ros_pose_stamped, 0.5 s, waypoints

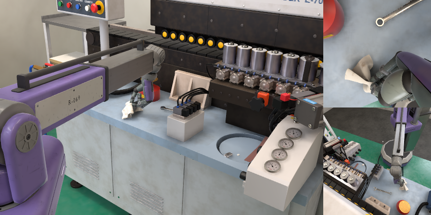R 335 738 92, -77 21 -61, 59 -16 -79, 0, tips 16 45 119, 23 57 122, 6 54 121, -8 29 64, -17 31 56. Camera 297 -590 669, 11 90 -41, 99 -11 2
pose: {position: {x: 0.3353, y: 0.7380, z: 0.0918}, orientation: {x: -0.711, y: -0.546, z: 0.270, w: 0.352}}
gripper: {position: 0.0000}
thumb: {thumb_x: 0.0161, thumb_y: 0.0448, thumb_z: 0.1191}
index: {index_x: 0.0230, index_y: 0.0574, index_z: 0.1218}
middle: {middle_x: 0.0057, middle_y: 0.0538, middle_z: 0.1214}
ring: {ring_x: -0.0077, ring_y: 0.0291, ring_z: 0.0638}
little: {little_x: -0.0170, little_y: 0.0312, little_z: 0.0563}

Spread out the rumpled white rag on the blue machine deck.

pose: {position: {x: 0.3683, y: 0.7189, z: 0.0754}, orientation: {x: -0.709, y: -0.542, z: 0.274, w: 0.358}}
thumb: {thumb_x: 0.0174, thumb_y: 0.0559, thumb_z: 0.1141}
index: {index_x: 0.0216, index_y: 0.0495, index_z: 0.1199}
middle: {middle_x: 0.0055, middle_y: 0.0485, middle_z: 0.1189}
ring: {ring_x: -0.0080, ring_y: 0.0294, ring_z: 0.0624}
little: {little_x: -0.0159, little_y: 0.0312, little_z: 0.0577}
